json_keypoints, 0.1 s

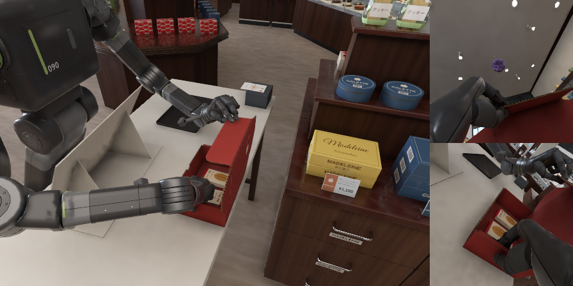R 476 -110 859, 0 10 -99, 4 99 10, 3, tips 15 35 124, 24 52 126, 6 53 125, -10 42 56, -22 42 51. L 530 93 1032, 76 -65 -4, -6 0 -100, 0, tips 14 -39 124, 24 -50 126, 6 -51 123, -10 -43 56, -22 -42 51. Base. Camera 667 -560 1470, -22 75 -62, 96 29 1
{"right": {"points": [475.9, -122.7, 978.4, 475.6, -121.7, 857.8, 476.5, -99.1, 860.2], "thumb": [15.1, 34.9, 123.8], "index": [23.9, 52.5, 126.2], "middle": [6.0, 52.9, 124.6], "ring": [-10.5, 42.4, 56.0], "little": [-22.0, 41.7, 50.6]}, "left": {"points": [438.9, 171.0, 1037.2, 529.0, 92.7, 1021.8, 530.2, 92.6, 1041.8], "thumb": [14.1, -39.3, 124.0], "index": [23.7, -50.0, 125.6], "middle": [6.4, -51.5, 122.9], "ring": [-10.4, -42.8, 56.1], "little": [-21.9, -41.5, 51.3]}, "base": [0.0, 0.0, 0.000]}

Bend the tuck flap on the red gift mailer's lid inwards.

{"right": {"points": [474.9, -123.8, 969.2, 474.1, -122.3, 848.8, 474.9, -102.4, 850.7], "thumb": [21.3, 77.8, 98.8], "index": [16.8, 27.9, 113.6], "middle": [4.2, 34.6, 112.4], "ring": [-10.2, 42.2, 56.2], "little": [-21.4, 41.3, 50.7]}, "left": {"points": [441.1, 170.4, 1058.4, 528.9, 92.7, 1030.7, 532.6, 92.5, 1050.4], "thumb": [22.3, -79.0, 100.7], "index": [16.3, -25.8, 112.2], "middle": [4.4, -32.6, 110.9], "ring": [-10.7, -43.1, 56.0], "little": [-21.2, -40.6, 52.2]}}
